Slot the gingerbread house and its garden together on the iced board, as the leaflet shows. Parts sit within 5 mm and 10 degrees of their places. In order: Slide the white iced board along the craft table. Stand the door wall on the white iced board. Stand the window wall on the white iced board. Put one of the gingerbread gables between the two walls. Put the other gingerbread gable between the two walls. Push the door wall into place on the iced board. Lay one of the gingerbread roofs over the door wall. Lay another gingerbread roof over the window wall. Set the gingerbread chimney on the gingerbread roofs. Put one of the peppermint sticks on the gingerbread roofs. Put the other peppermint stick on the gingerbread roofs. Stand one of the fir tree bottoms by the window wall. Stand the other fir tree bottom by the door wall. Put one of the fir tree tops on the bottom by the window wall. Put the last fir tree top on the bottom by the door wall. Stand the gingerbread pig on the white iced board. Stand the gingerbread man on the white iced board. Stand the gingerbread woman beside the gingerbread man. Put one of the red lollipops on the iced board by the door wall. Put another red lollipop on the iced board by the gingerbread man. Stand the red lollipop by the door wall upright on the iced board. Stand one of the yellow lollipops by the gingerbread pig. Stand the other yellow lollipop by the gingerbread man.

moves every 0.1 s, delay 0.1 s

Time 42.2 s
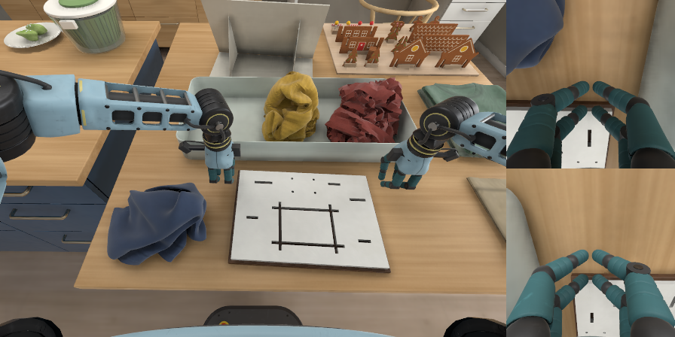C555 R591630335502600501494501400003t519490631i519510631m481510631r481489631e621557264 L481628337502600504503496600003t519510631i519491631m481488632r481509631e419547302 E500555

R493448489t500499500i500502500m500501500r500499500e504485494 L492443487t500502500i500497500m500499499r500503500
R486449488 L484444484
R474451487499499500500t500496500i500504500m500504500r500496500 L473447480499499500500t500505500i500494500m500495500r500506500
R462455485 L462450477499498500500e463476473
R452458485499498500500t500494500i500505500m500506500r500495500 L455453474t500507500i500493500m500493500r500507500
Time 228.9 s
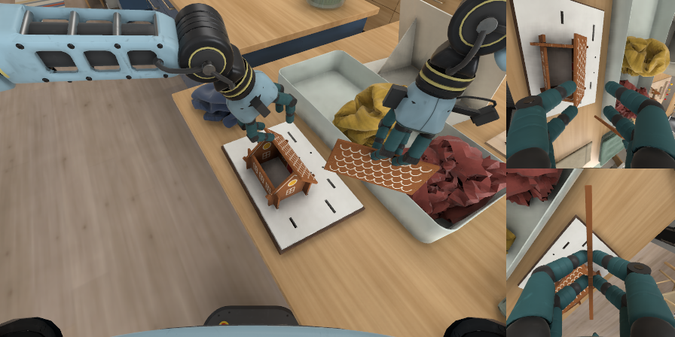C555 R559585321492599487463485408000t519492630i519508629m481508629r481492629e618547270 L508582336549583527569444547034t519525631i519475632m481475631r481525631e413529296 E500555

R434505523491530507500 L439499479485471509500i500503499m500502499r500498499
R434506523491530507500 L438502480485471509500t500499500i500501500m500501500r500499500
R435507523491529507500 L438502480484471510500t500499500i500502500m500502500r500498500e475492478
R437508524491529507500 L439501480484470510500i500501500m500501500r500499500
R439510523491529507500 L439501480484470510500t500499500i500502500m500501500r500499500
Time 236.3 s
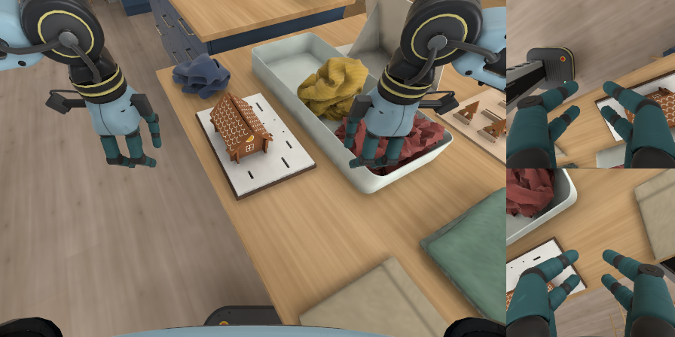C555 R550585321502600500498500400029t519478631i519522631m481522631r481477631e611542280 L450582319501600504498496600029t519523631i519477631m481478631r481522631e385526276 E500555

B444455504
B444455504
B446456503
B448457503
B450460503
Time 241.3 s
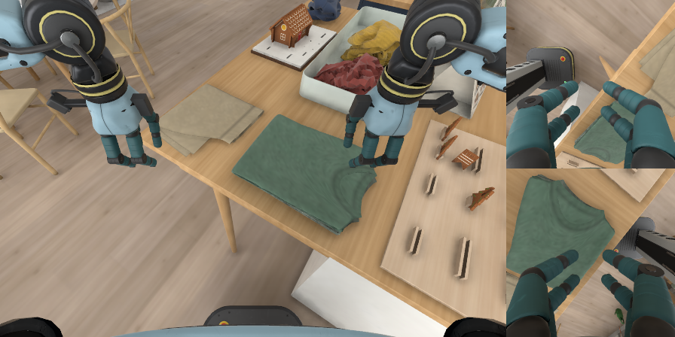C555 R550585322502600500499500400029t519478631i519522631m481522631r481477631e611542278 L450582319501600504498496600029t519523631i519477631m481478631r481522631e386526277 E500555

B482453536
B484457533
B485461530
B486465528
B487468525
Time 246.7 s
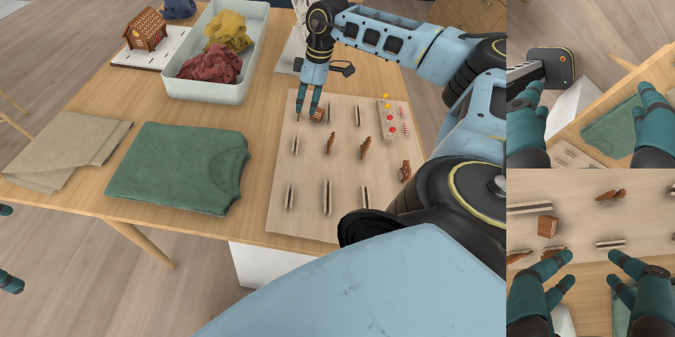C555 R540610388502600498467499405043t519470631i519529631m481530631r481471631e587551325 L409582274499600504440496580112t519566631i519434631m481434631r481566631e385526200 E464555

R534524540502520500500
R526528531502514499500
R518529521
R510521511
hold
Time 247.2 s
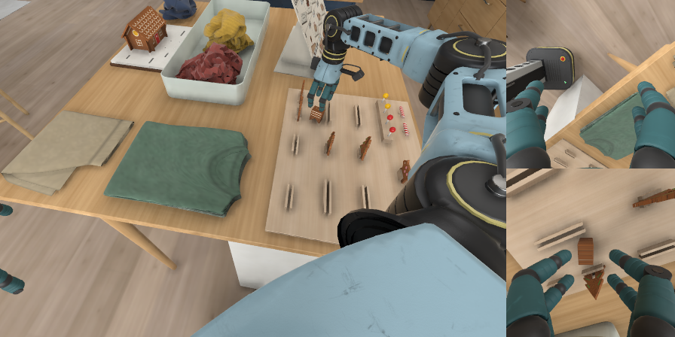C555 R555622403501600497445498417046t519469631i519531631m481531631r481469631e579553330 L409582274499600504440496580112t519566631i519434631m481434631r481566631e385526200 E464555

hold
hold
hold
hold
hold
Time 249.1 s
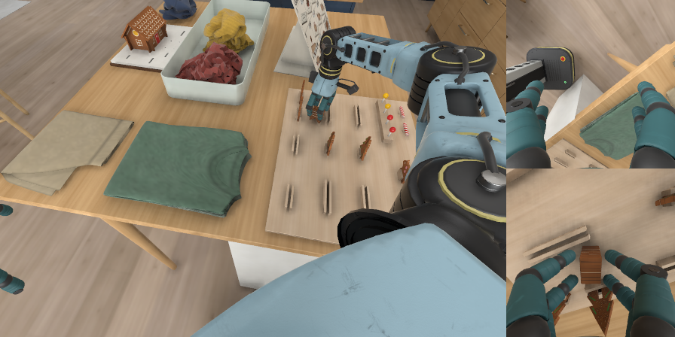C555 R555632404502600498445500417036t519474631i519526631m481525631r481474631e577557331 L409582274499600504440496580112t519566631i519434631m481434631r481566631e385526200 E464555

Rt500506499i500495500m500496500r500505500
Rt500507499r500505500
Ri500494500r500505500
Rt500505500i500495500m500496500r500505500
Rt500504500i500495500m500496500r500505500
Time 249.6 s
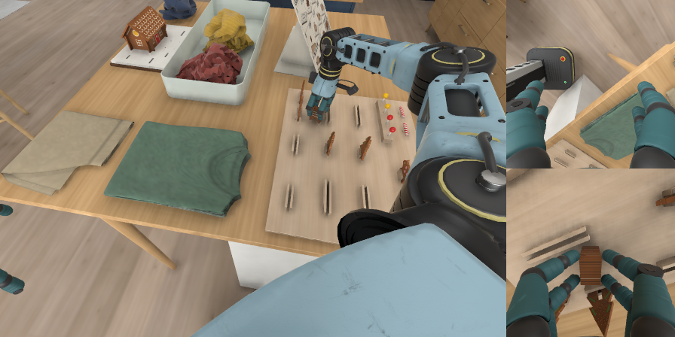C555 R555632404502600499445500417026t519480631i519522631m481522631r481478631e577557331 L409582274499600504440496580112t519566631i519434631m481434631r481566631e385526200 E464555

Rt500502500i500495500m500496500r500505500
R500497499i500498499m500501500r500501500
R500488499t500505498i500491497m500493498r500508497
R500477498t500510496i500484494m500486495r500515494
R500465497t500513495i500479492m500480493r500520492
R498458493500499501500m500481493
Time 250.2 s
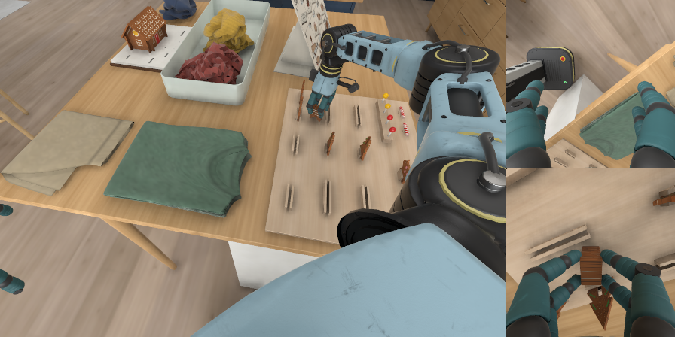C555 R555629404502600499445500417022t519482631i519520631m481520631r481482631e578556330 L409582274499600504440496580112t519566631i519434631m481434631r481566631e385526200 E464555

R488457483500493501500r500518493
R477461472500487500500i500480492
R467467462500482500500
R462473455499479500500
R458477453499478500500
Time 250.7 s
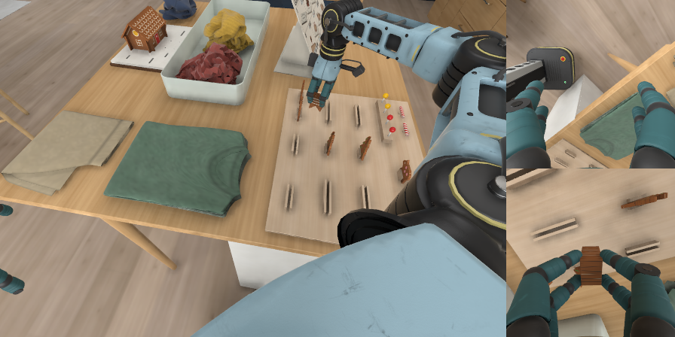C555 R549613397501600500455501411021t519482630i519519631m481519631r481482631e585551326 L409582274499600504440496580112t519566631i519434631m481434631r481566631e384526200 E464555

R456478452499477500500
R456477452499476500500
R456476452499476500500
R457477452498477500500
R456478453498477500500e489493508 Le500500501
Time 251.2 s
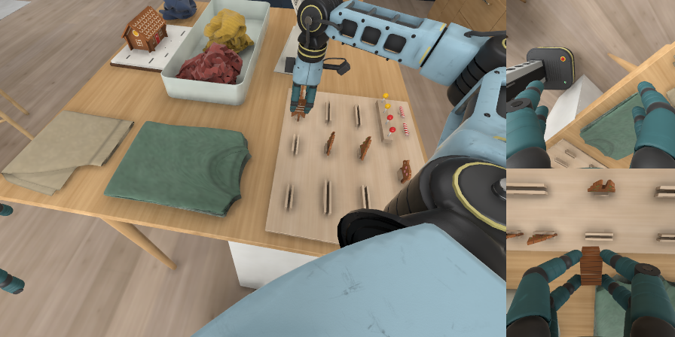C555 R530603378502600501486501401021t519482630i519519631m481519631r481482631e588550324 L409582274499600504440496580112t519566631i519434631m481434631r481566631e385526200 E464555

R456478453498477500500
R456478453499476500500
R457479452499477501500
R457480452499477500500
R457480451499477500500
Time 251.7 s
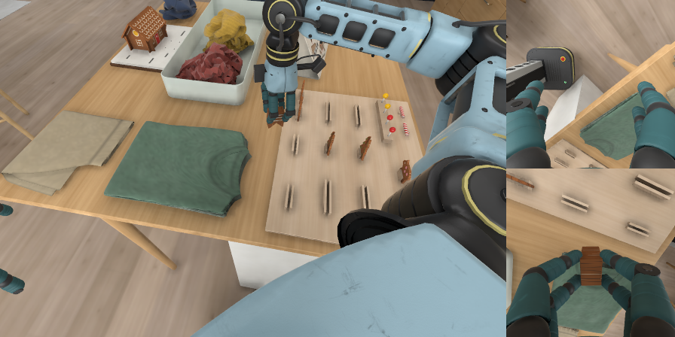C555 R511594358502600501520501402021t519482630i519519631m481519631r481482631e583547328 L409582274499600504440496580112t519566631i519434631m481434631r481566631e385526200 E464555

R457479450499476500500
R456478449499476501500
R459479452499478501500e462486514
R471485465499484500500e470489510
R485492480
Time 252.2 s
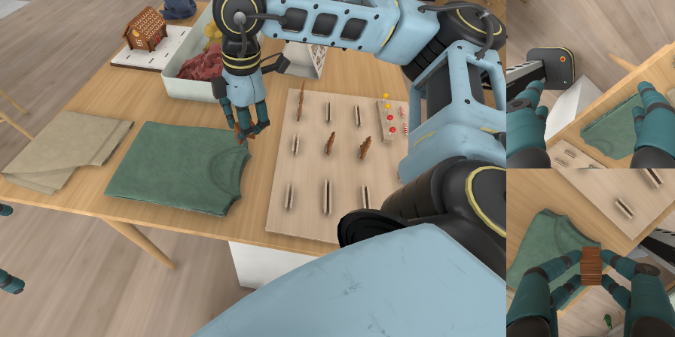C555 R492586338502600502551501414021t519482630i519519631m481519631r481482631e569544334 L409582274499600504440496580112t519566631i519434631m481434631r481566631e385526200 E464555

hold
hold
R501500499499500501500
hold
hold
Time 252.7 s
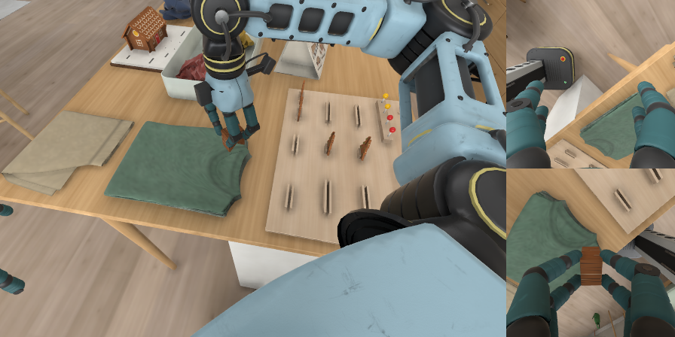C555 R488584333502600501557500418021t519482630i519519631m481519631r481482631e565542336 L409582274499600504440496580112t519566631i519434631m481434631r481566631e385526200 E464555

B499498499
B494495497
B488491493
B482486489
B477480486
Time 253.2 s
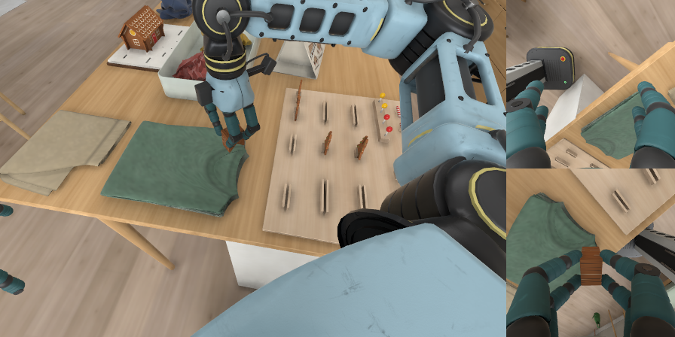C555 R488584333502600500557499418021t519482630i519519631m481519631r481482631e567542335 L409583274499600504440496580112t519566631i519434631m481434631r481566631e386526200 E464555

B471475483
B465472479
B460468476
B456465473
B452462471
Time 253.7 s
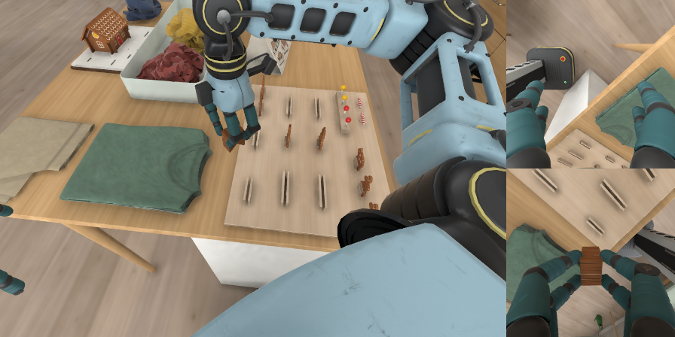C555 R488584333502600500557499418021t519482630i519519631m481519631r481482631e566542335 L409582274499600504440496580112t519566631i519434631m481434631r481566631e385526200 E464555

B449460470
B446457468
B444456467
Rt500511496m500481492 B443455466
B443455466
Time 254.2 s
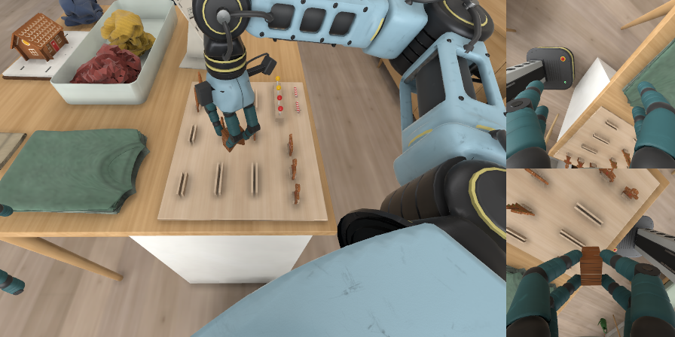C555 R488584333502600500557499418021t519482630i519519631m481519631r481482631e566542335 L409582274499600504440496580112t519566631i519434631m481434631r481566631e385526200 E464555

B443455466
B444456467
B446458468
B449460469
B452461471
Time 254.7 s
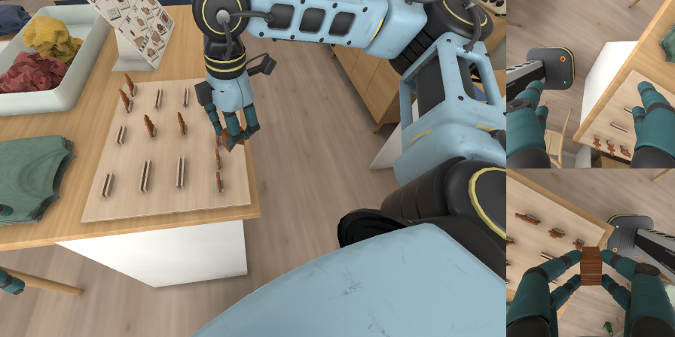C555 R488584333501600500557499418021t519482630i519519631m481519630r481482631e565542335 L409582274499600504440496580112t519566631i519434631m481434631r481566631e384526200 E464555

B455464473
B459468476
B464472478
R498499498 B470475482
B476480485
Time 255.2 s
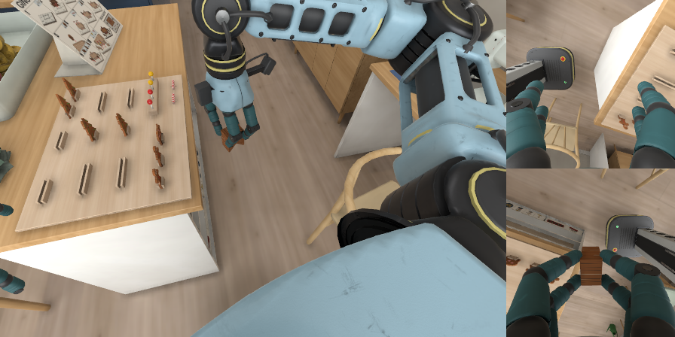C555 R488584333501600500557500418021t519482630i519519631m481519630r481482631e564542336 L409582274499600504440496580112t519566631i519434631m481434631r481566631e384526201 E464555

B481485489
B487489492
B494494496
B501498496
B509498489
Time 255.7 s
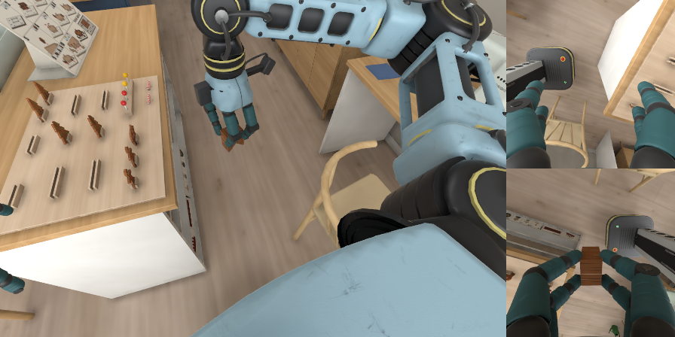C555 R487584334501600500557500418021t519482630i519519631m481519630r481482631e564542336 L408582274499600504440496580112t519566631i519434631m481434631r481566631e384526201 E464555

B518495478
B527491466
B535488456
B542485447
B547483441
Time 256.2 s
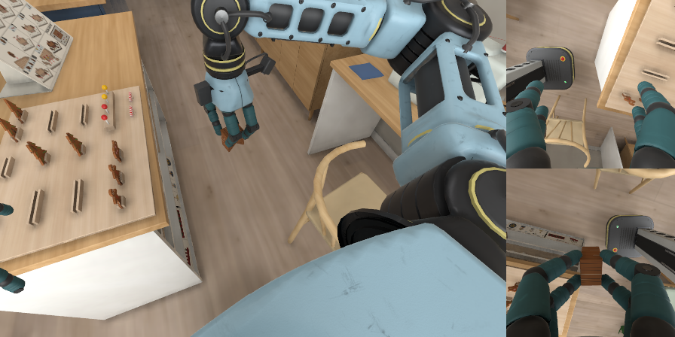C555 R488584334502600501557500418021t519482630i519519631m481519630r481482631e565542337 L409582275499600504440496580112t519566631i519434631m481434631r481566631e385526202 E464555

B551482435
B554481432
B555480430
B555480431
B553481433
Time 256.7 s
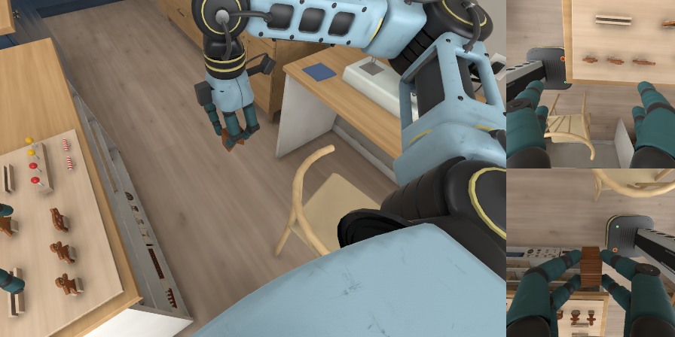C555 R488584333502600500557499418021t519482630i519519631m481519630r481482631e566542336 L409583274499600504440496580112t519566631i519434631m481434631r481566631e385526201 E464555

B549482438
B544484444
B538487452
B530490461
B522492472
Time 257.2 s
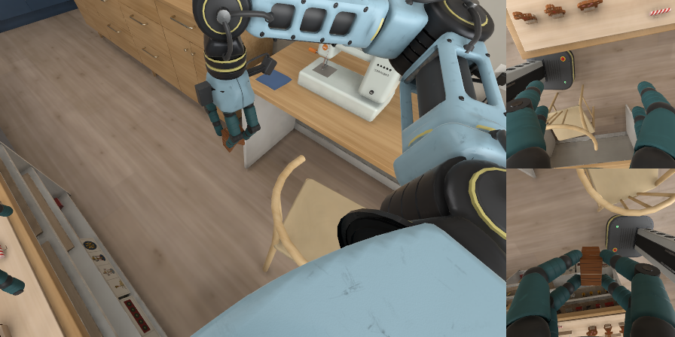C555 R488584333501600500557499418021t519482630i519519631m481519630r481482631e566542334 L409582273499600504440496580112t519566631i519434631m481434631r481566631e385526199 E464555

B514495483
hold
hold
hold
hold
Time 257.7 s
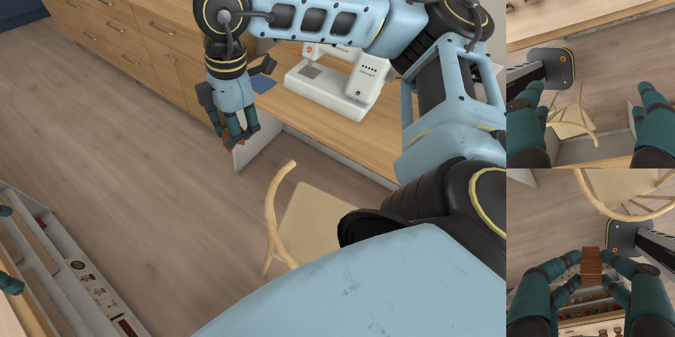C555 R488584333501600500557499418021t519482630i519519631m481519630r481482631e565542335 L409582273499600504440496580112t519566631i519434631m481434631r481566631e385526199 E464555

hold
hold
hold
hold
hold
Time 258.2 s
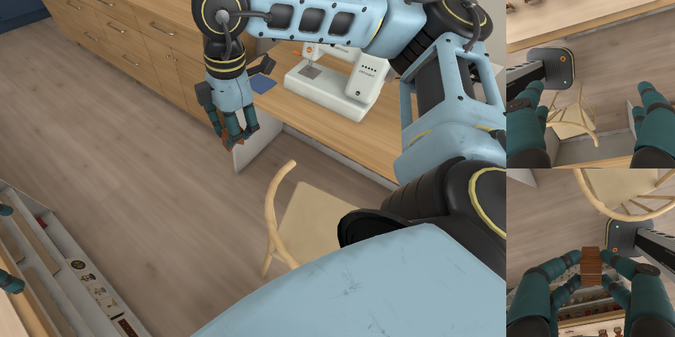C555 R488584333502600500557499418021t519482630i519519631m481519630r481482631e565542335 L409582274499600504440496580112t519566631i519434631m481434631r481566631e385526200 E464555

hold
hold
hold
E511500
E535500
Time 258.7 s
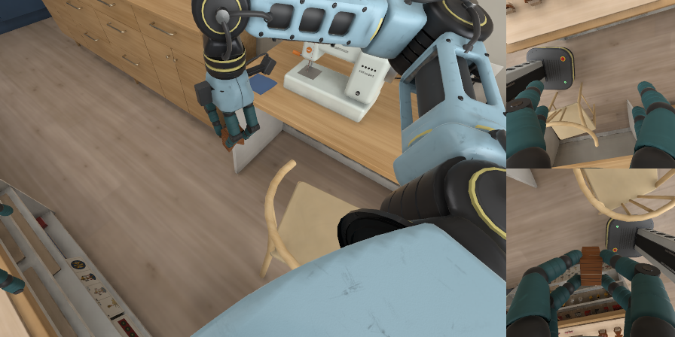C555 R488584333502600500557499418021t519482630i519519631m481519630r481482631e565542336 L409582274499600504440496580112t519566631i519434631m481434631r481566631e385526200 E464555

E568500
E601500
E627500
E642500
E644500
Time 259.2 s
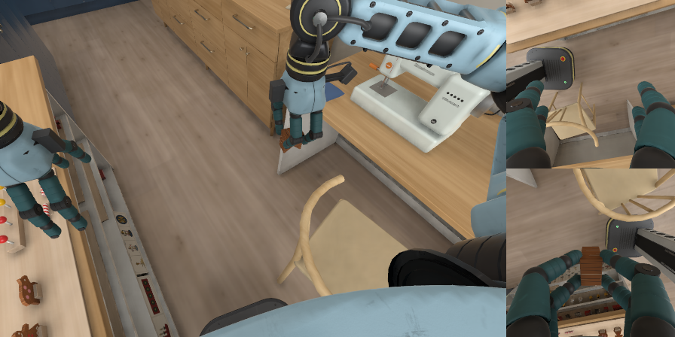C555 R525584331502600500523499403021t519482630i519519631m481519630r481482631e598542305 L430582304500600504473496596112t519566631i519434631m481434631r481566631e381526244 E486555

E633500
E608500
E574500
hold
hold
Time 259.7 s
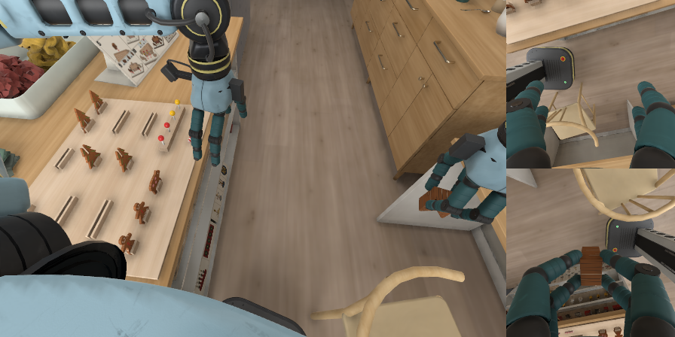C555 R580584295501600499459499409021t519482630i519519631m481519630r481482631e622542230 L488582332503600503537496593112t519566631i519434631m481434631r481566631e413526314 E523555

hold
hold
hold
Rt500510497i500479491m500480491r500517493
hold
L494506507500491500500t500495500i500505500m500506500r500495500
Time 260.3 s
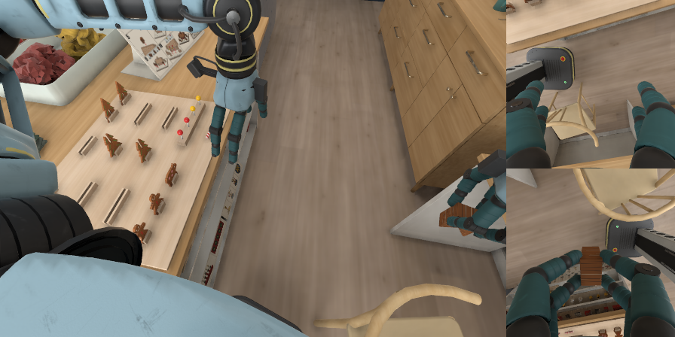C555 R583584290501600499454499411021t519482630i519519631m481519630r481482631e621542222 L494582332503600503543496590112t519566631i519434631m481434631r481566631e418526319 E527555

L485518522500476500500
L477530536500461500500t500488500i500512500m500513500r500488500
L473538544500453500500t500488500i500511500m500512500r500488500
L471540547500450500500t500488500i500511500m500512500r500488500
L470540547501450500500t500489499i500511500m500512499r500489500
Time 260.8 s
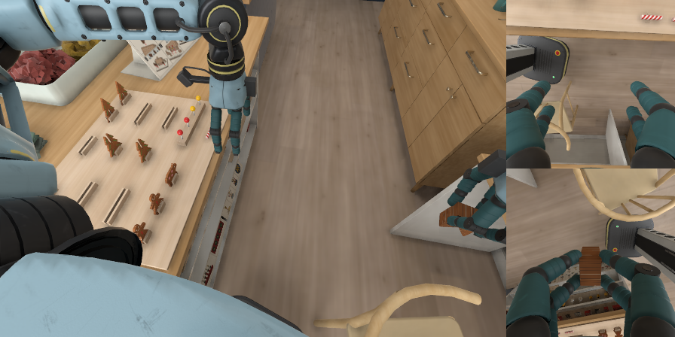C555 R583584290501600499454499411021t519482631i519518631m481518630r481481631e621542222 L489590342502600503508497600094t519555631i519444631m481445631r481556631e415530319 E527555

L469540547501450501500t500489492i500511496m500512492r500488494
L470540546501450501500t500487487i500511491m500513487r500488489
L471540547501450501500t500484483i500514485m500516483r500483483
L471540547501449500500t500487486i500515483m500514485r500486484
Rt500511496i500481492m500482492r500518493 L471540547501450500500t500490490i500512486m500511489r500489488e510519509
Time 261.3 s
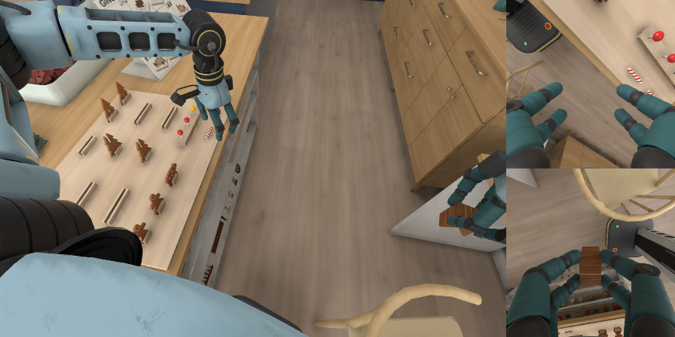C555 R583584290501600499454500411021t519482631i519518631m481518630r481481631e621542222 L476608363499600503440497580058t519535619i519461624m481464621r481537622e414537321 E527555

L472540545501451501500t500491494i500509490m500509493r500492492e514523511
L476541539501460501500t500491498i500509495m500509497r500492496e516521510
L481541530502475501500t500490499i500509497m500510498r500491497
L487533520t500495500i500510499m500506499r500491499
L493519510502496500500t500496500i500506500m500505500r500494500
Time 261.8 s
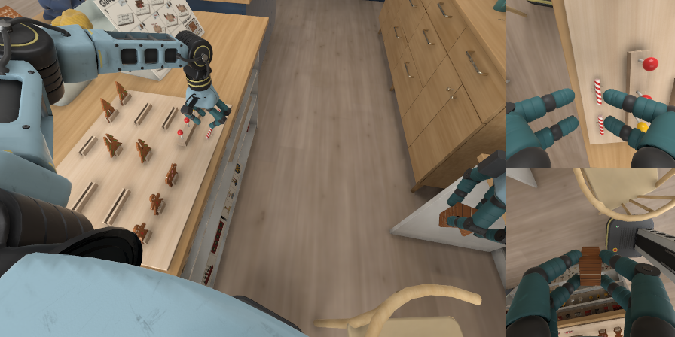C555 R583584290501600499454500411021t519482631i519518631m481518630r481481631e622542222 L465625381497600500404497529025t519519609i519477610m481480609r481522610e420546325 E527555

Lt500499500i500501500m500501500r500499500
L500501500t500497498i500502498m500504498r500498498
Lt500499500i500502500m500501500r500498500
Lr500498500
L501500499t500501501
